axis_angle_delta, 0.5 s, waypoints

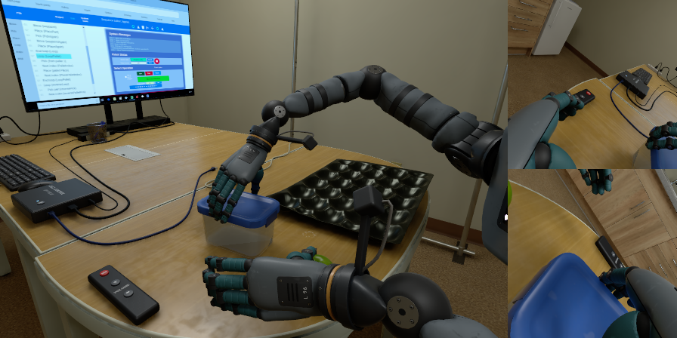R 531 -276 832, 20 -15 -97, 59 81 0, 96, tips 15 -19 120, 21 114 120, 4 111 123, -12 111 120, -28 102 104. L 512 -51 856, 8 -92 -37, -100 -9 1, 96, tips 15 31 112, 21 -124 112, 4 -124 114, -13 -125 109, -29 -120 89. Camera 564 331 1132, -10 -94 -33, -99 11 0

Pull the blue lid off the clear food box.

right position: 0.0 3.1 0.0; rotation: -0.02 0.00 -1.00 20.8; thumb: -0.2 2.0 0.4; index: 0.0 -1.6 0.6; middle: 0.0 -1.0 0.2; ring: 0.0 -0.8 0.2; little: 0.0 0.2 -0.1
left position: 0.0 -0.6 -0.3; thumb: 0.0 0.0 0.0; index: 0.0 0.0 0.0; middle: 0.0 -0.1 0.0; ring: 0.0 -0.1 -0.1; little: 0.0 0.0 0.0
